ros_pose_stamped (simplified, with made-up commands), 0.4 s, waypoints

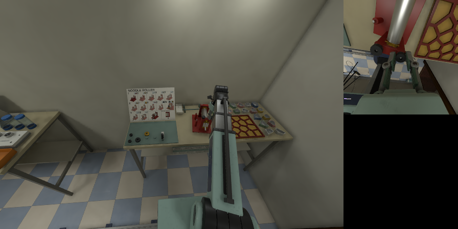R 631 -177 173, 0 0 -100, 22 -97 0, 25. Base. Camera 37 164 791, 72 -5 -69, -6 -100 0
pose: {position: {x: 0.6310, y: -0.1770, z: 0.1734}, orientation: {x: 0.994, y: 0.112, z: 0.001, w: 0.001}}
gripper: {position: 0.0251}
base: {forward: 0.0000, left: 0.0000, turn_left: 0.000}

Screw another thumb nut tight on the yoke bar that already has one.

pose: {position: {x: 0.6300, y: -0.1758, z: 0.1734}, orientation: {x: 0.999, y: -0.033, z: 0.001, w: 0.001}}
gripper: {position: 0.0134}
